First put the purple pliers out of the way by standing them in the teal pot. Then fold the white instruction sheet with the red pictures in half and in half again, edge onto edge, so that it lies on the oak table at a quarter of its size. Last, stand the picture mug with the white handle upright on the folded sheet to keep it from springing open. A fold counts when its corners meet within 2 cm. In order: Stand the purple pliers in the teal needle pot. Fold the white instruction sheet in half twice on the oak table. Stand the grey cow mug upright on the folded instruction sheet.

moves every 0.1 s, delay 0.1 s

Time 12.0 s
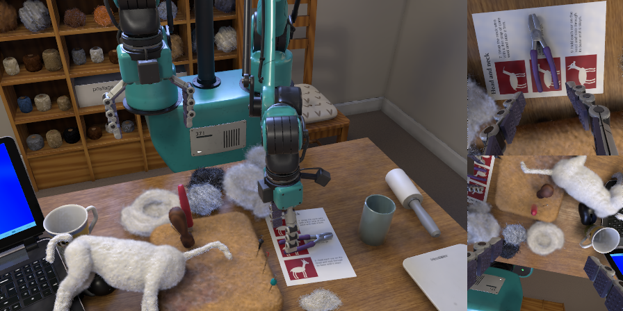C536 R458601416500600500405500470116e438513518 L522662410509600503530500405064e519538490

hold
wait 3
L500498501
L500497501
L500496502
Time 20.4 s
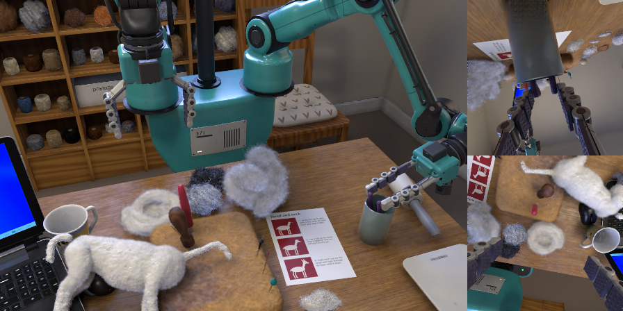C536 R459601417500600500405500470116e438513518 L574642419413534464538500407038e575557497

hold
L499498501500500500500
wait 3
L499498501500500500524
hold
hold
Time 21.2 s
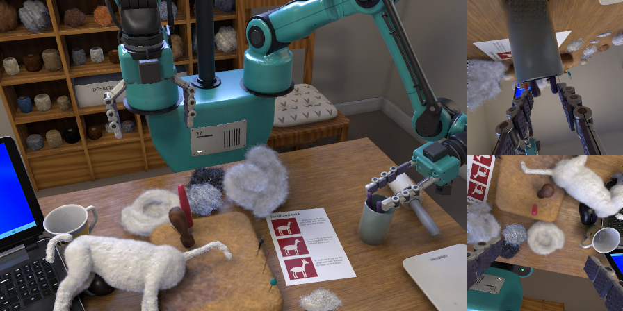C536 R459601417500600500405500470116e438513518 L574642419413533464538500407047e575557497

hold
R503500501500498500500 L500495501
R516505500500490500500 L503483502501500498500
R533510499500480500500 L505468503501501497500
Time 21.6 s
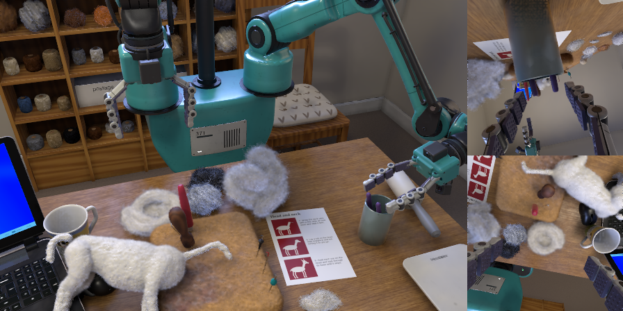C536 R459601417500600500405500469116e438513518 L574641419413534464538500408062e575556497

R548515499500471500500 L503453503502503494500
R557518499500465500500 L498443502502505491495
R561520499500463499500 L490437500503507488500
R562521498500462499500 L484437498504508485505
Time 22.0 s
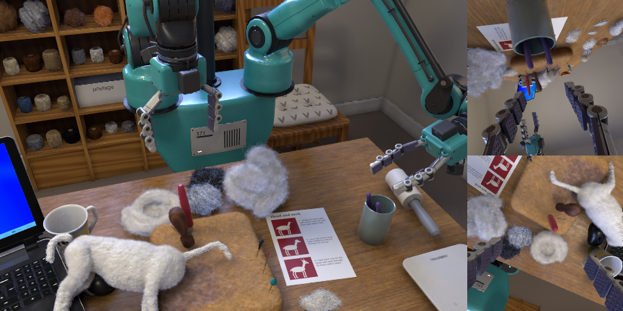C536 R474606416499600500419499441116e440513513 L575627419414540468535500406061e571548501

R563521498500461499500 L479444498506510481500
R563521498500461499500 L477456498506512478523
R564523498500461499500 L479472498506512478500
R564526498500462499500 L483485499505510481500
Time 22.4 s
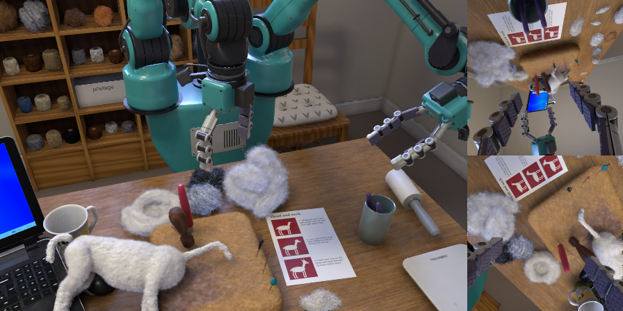C536 R494613415499600500451500413116e447516505 L569611418422559480524499403079e559535506

R562532498500464499500 L489494500504507487500
R559539498500468499500
R553547499500473499500
R547553499500478499500 L499498501
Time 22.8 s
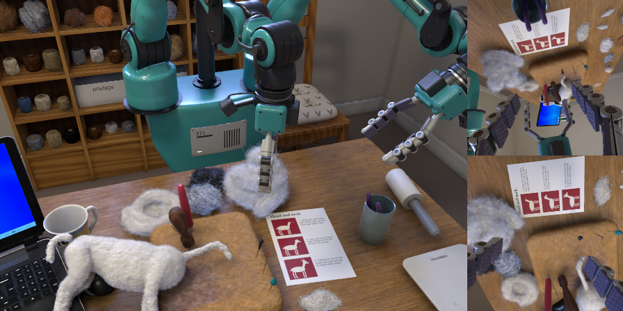C536 R514624414499600500488500401116e457520495 L566609418430571489516501401080e552531507

R541558500500483499500
R536562500500487499500
R533564500500489499500
R530564500500490499500
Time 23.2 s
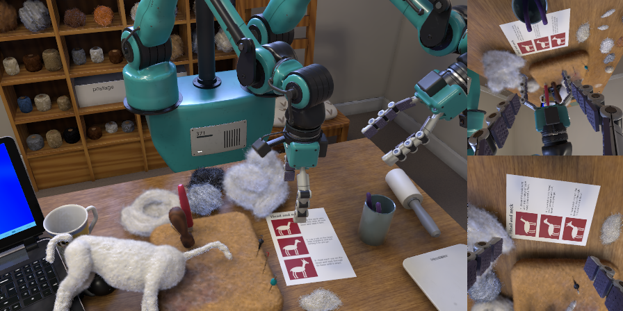C536 R528644414499600500507500400116e469529485 L566609418430571489516501401080e552531508

R523561500500492499500
R516556500
R508546500500497499500
R503536500
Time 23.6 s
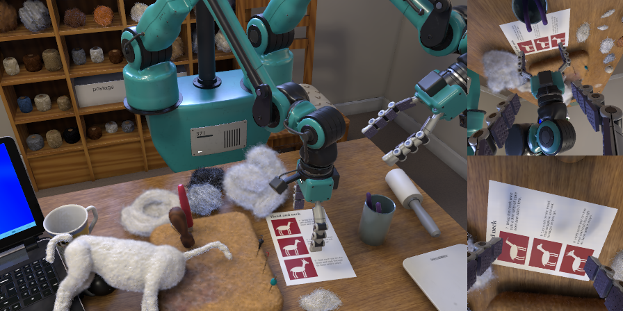C536 R535663413500600500515500401116e479540477 L566609418430571489516501401080e552531508

R500522501
hold
hold
hold
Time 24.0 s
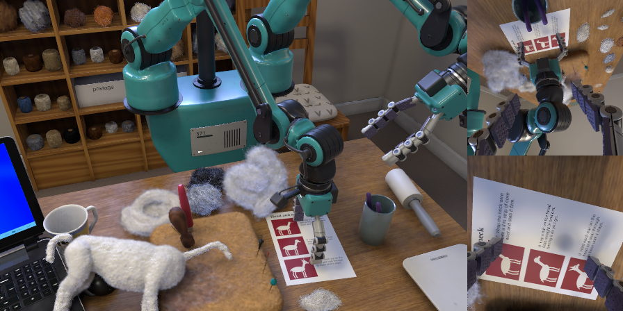C536 R536671413500600500516500401116e482546473 L566609418430571489516501401080e552531508

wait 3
R499497500
hold
R498497501
hold
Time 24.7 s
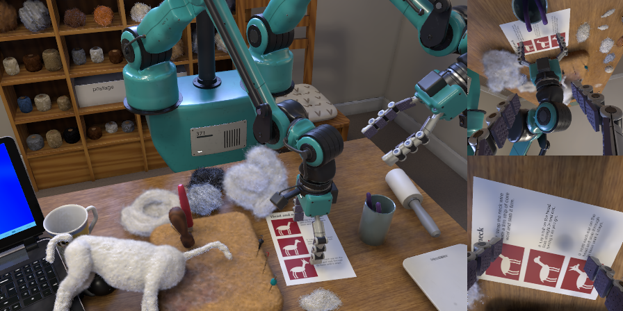C536 R536671413500600500516500401116e482546473 L566609418430571489516501401080e552531508

hold
R499498500
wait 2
R499500501
R500502502
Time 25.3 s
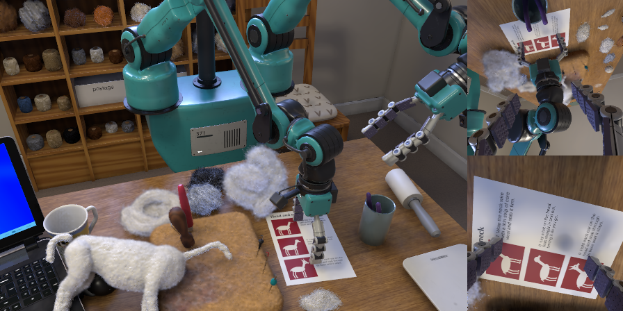C536 R536671413500600500516500401116e482545473 L566609418430571489516501401080e552531508

R500503502
R500503501
hold
R499501501
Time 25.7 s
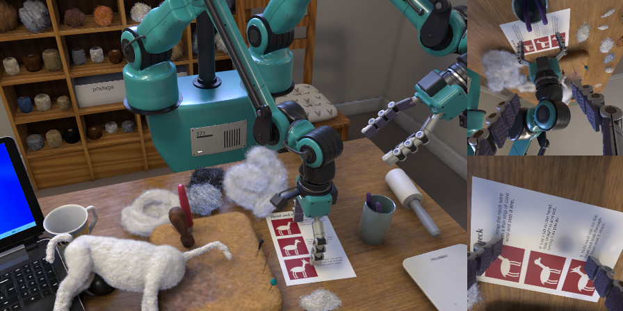C536 R536672414500600500516500401116e483546473 L566609418430571489516501401080e552531508

R499501501
R499501501500501500497
hold
R499499500500500500494
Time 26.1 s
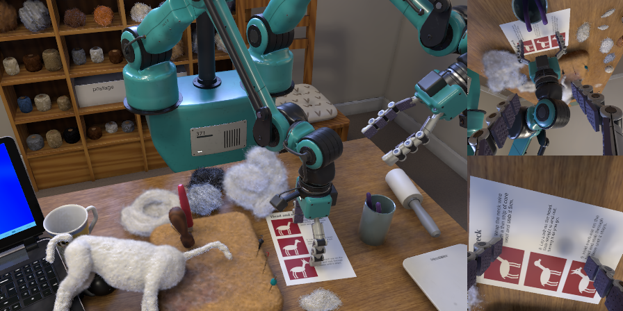C536 R536673414500600500516500401114e483547473 L566609418430571489516501401080e552531508

hold
R499500500500500500492
R499499501
R499500501500500500493
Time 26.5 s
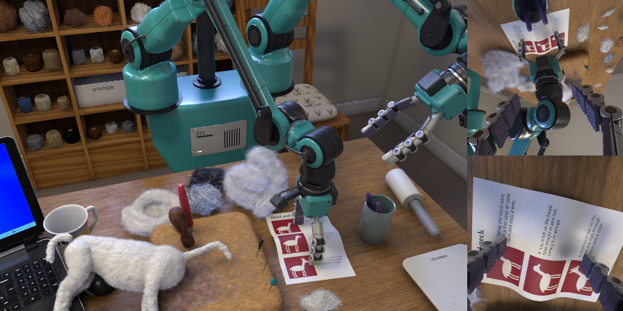C536 R536672414500600500516500401107e483546473 L566609418430571489516501401080e552531508

R499500500
R499500500500500500492
R499500500
R499500500500500500492
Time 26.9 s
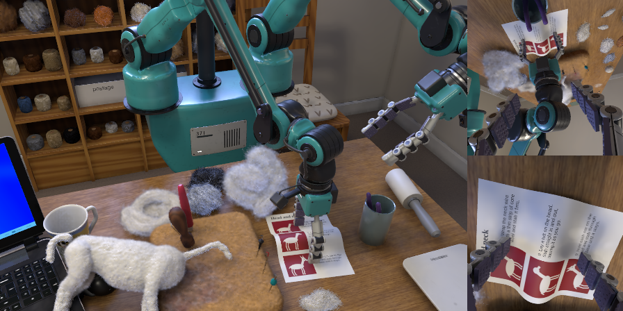C536 R536671414500600500516500401099e482546473 L566609418430571489516501401080e552531507

R499500500
R499501500500500500492
R499500500
R499500500
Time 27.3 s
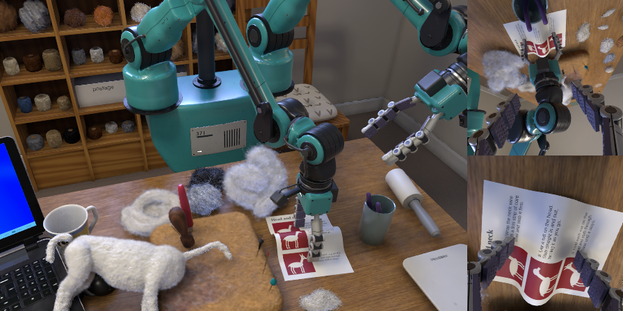C536 R536670414500600500516500401090e482545474 L566609418430571489516501401080e552531507

R499500500500500499490
hold
R499502500500500500507
R499503500500500500500
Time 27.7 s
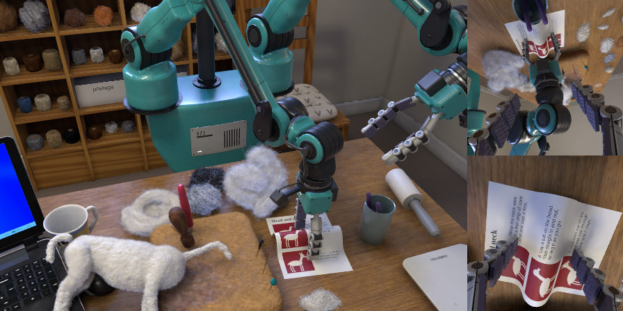C536 R536670414500600500516500401082e482545474 L566609418430571489516501401080e552531507

hold
hold
R499500501500500500497
hold
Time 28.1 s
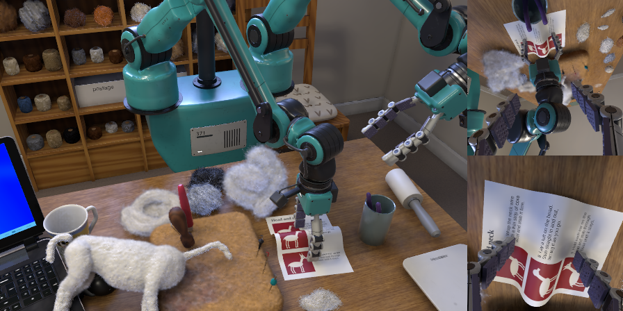C536 R536670414500600500516500401091e482545474 L566609418430571489516501401080e552531508

hold
hold
R500499500500500500491
R500499500500500500490
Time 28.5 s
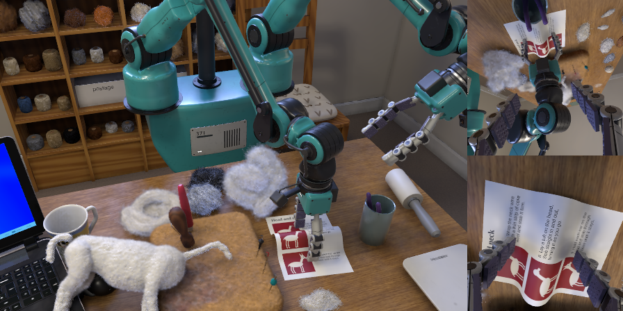C536 R536670414500600500516500401088e482545474 L566609418430571489516501401080e552531508

R500500500500500500490
R499499500500500499490
hold
R499499500500500500490
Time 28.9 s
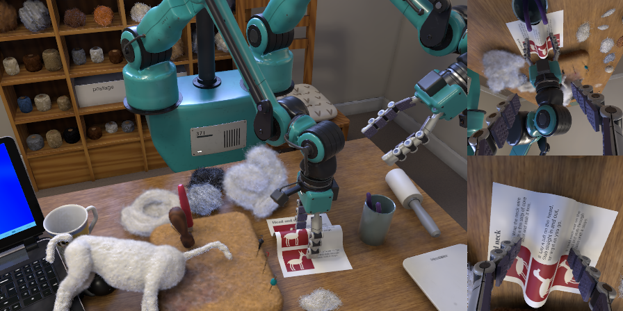C536 R536669414500600500516500401073e482545474 L566609418430571489516501401080e552531507

R499498500500500500500
R499498501500500500490
R499496501
R499495501500500500490
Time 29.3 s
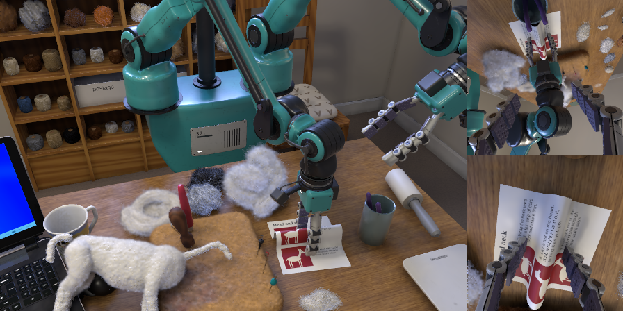C536 R536668414500600500516500401056e482544474 L566609418430571489516501401080e552531507

R499493501
R499493501500500500490
R499492500
R499492500500500500490
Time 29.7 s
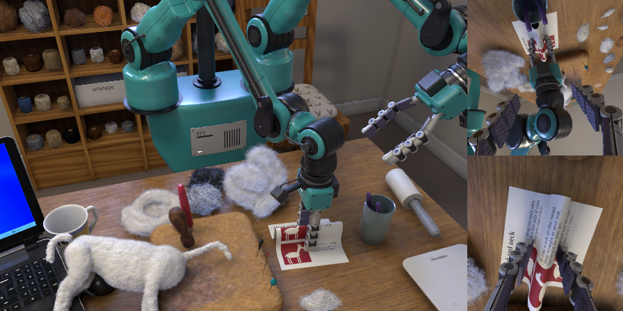C536 R536667414500600500516500401037e481544475 L566609418430571489516501401080e552531508

R499490500
R499489501500500500490
R499488501
R499488501500500499490
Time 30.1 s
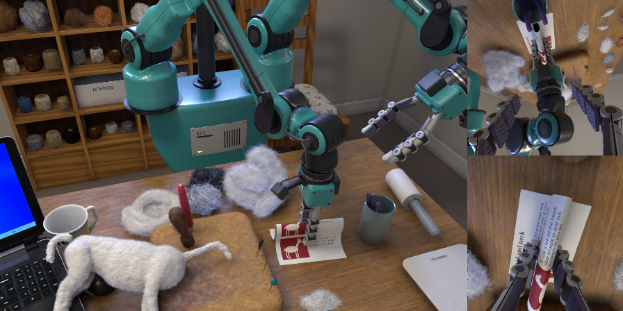C536 R536664414500600500516500401019e480542476 L566609418430571489516501401080e552531508

R499489500
R499490500500500500495
R499491500500500500495
R499492501
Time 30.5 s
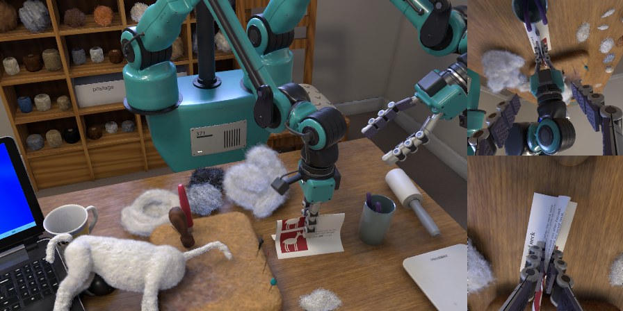C536 R536661414500600500516500401002e479541477 L566609418430571489516501401080e552531508

R499492501
R499491501
R499490501
R499488500500501499500
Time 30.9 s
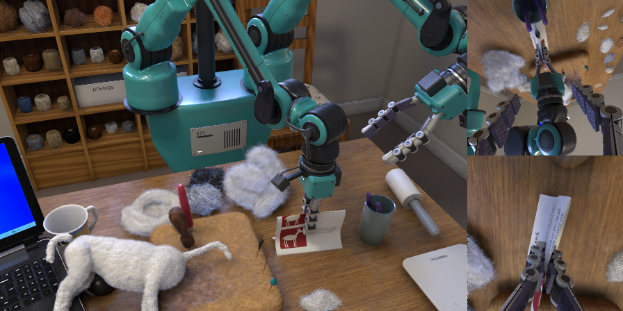C536 R536659414500600500516500401002e479540477 L566609418430571489516501401080e552531508

R499480501504508497500
R499471501508517494500
R499470501512525492500
R500474501514529490500
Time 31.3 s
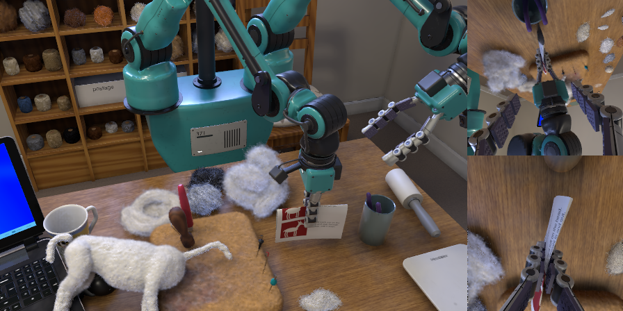C536 R536653414504600505505505400002e476537478 L566609418430571489516501401080e552531508

R501480501514531489500
R501484501515531489500
R501485501515532489500
R500486501515532489500 L498499500500500500506
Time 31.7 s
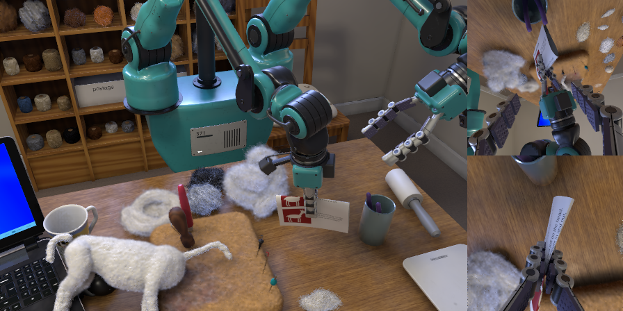C536 R537647414519597516474521406002e472535477 L566609418430571489516501401080e552531508

R500486500515532489500 L496501500
R500486500515531488500 L492505499500500500516
R500486500515531488500 L486511498
R500486500515531489500 L481516497500500500511
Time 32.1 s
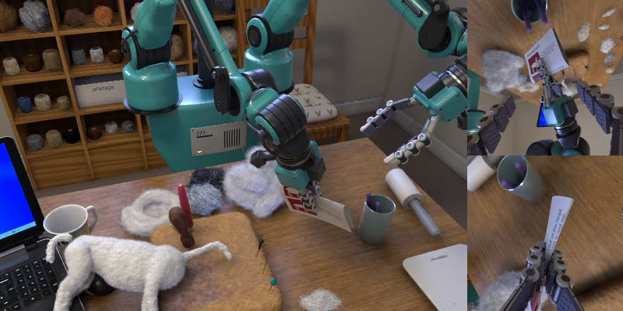C536 R537643414537590522447540425002e467534476 L565610418430570489516501401096e552531507

R501485500515531489500 L476521497
R500485500515531489500 L473524497500500500505
R500485500515532489500 L473525497
R500486500515531489500 L474523497
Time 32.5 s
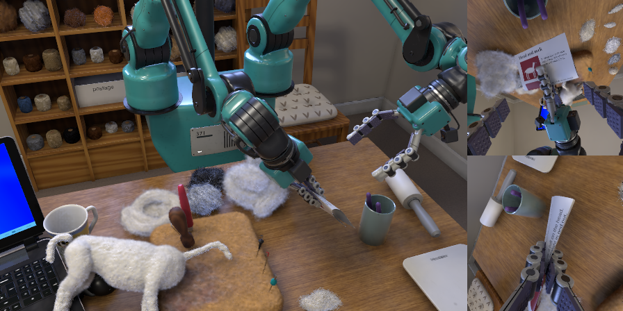C536 R537639414555581520432557454002e462532477 L557617416430570489516501401108e551531506

R500487500514528490500 L477520497
R500489499511523491500 L482516498
R500492500507515494500 L488510499
R500495500
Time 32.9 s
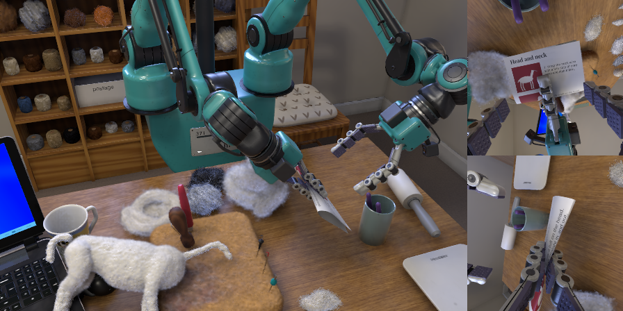C536 R538636413568572513429569484002e459529478 L551624415430570489516501401108e549532503

hold
hold
hold
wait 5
L492506500
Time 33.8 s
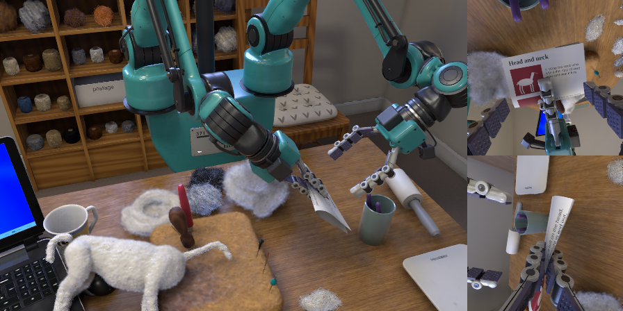C536 R538635413570571511430571489002e458529479 L550625415430570489516501401108e549532503

L485514499
L478520498
L476521497
L477520497
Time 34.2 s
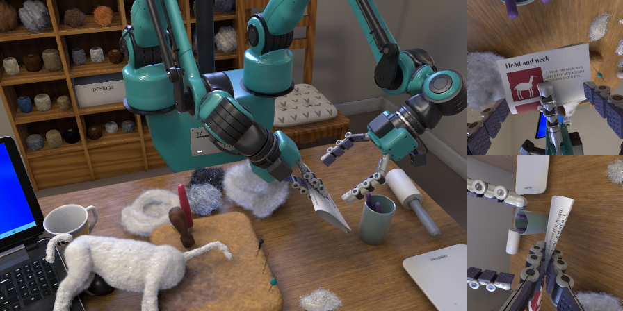C536 R538635413570571511430571489002e458529479 L545630415430570489516501401108e548533501

L480518498499500499497
L483515498
L486512499500500500488
L488509499500500500500
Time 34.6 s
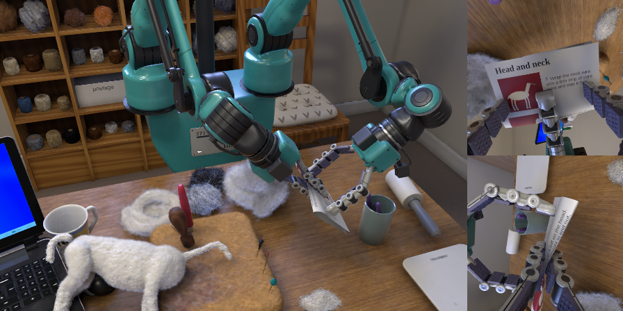C536 R538635413570571511430571489002e458529479 L539636414430571489516500401102e547535499

R499498501500500500512 L490507499500500500490
R500497501 L492506499500500500490
R502496501500500500516 L494504500500500500490
R503495502 L496503500500500500490
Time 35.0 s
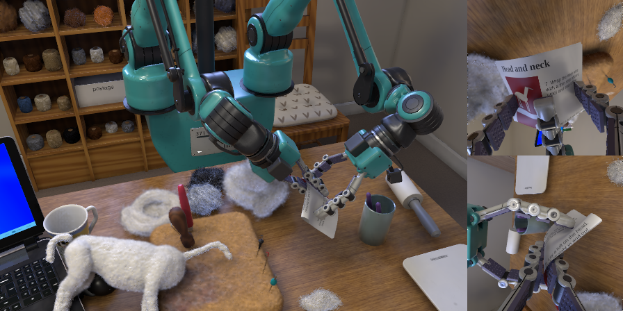C536 R538635413570571511430571489013e458529479 L536639413430570489516500401083e546536497

R504494502 L497502500500500500490
L497501501500500500490
R501496501500500500508 L497500501500500500490
R498498500 L498499501500500500490
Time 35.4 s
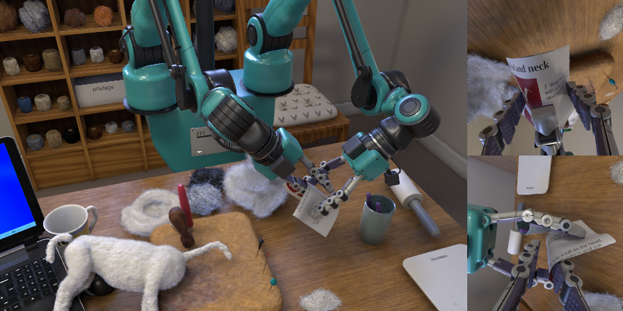C536 R539634414570571511430570489021e458528480 L535640413430570489516501401063e546536496

R494497500 L498499501500500500490
R489493499 L499499501500500500490
R485487499 L499499501500500499492
R480481498
